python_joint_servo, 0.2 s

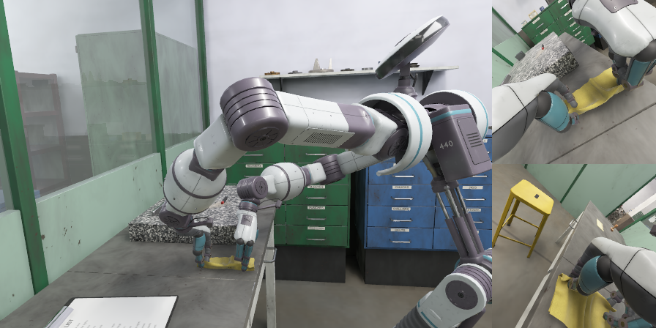R joints 87 -19 -92 81 80 -57 -41, 340 517 866, 11 13 -99, -69 72 1, 0, tips 21 47 154, 26 66 156, 9 56 79. L joints 52 105 -66 104 145 -35 -84, 440 617 865, -1 0 -100, -69 73 1, 0, tips 22 -54 150, 30 -90 154, 9 -56 79. Torso joints 472. Camera -533 1104 1401, 80 -56 -19, -58 -81 -4
right.servo_j([1.522, -0.334, -1.601, 1.419, 1.393, -0.999, -0.721])
right.gripper.move(0.000)
right.move_thumb(0.021, 0.047, 0.154)
right.move_index(0.026, 0.066, 0.156)
right.move_middle(0.009, 0.056, 0.079)
left.servo_j([0.899, 1.827, -1.151, 1.812, 2.533, -0.606, -1.461])
left.gripper.move(0.000)
left.move_thumb(0.022, -0.054, 0.150)
left.move_index(0.030, -0.090, 0.154)
left.move_middle(0.009, -0.056, 0.079)
torso.move(0.472)

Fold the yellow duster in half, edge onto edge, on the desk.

right.move_thumb(0.022, 0.061, 0.149)
right.move_index(0.027, 0.051, 0.150)
right.move_middle(0.009, 0.055, 0.079)
left.servo_j([0.894, 1.821, -1.141, 1.813, 2.522, -0.603, -1.447])
left.move_thumb(0.022, -0.054, 0.149)
left.move_index(0.030, -0.089, 0.154)
left.move_middle(0.009, -0.055, 0.079)
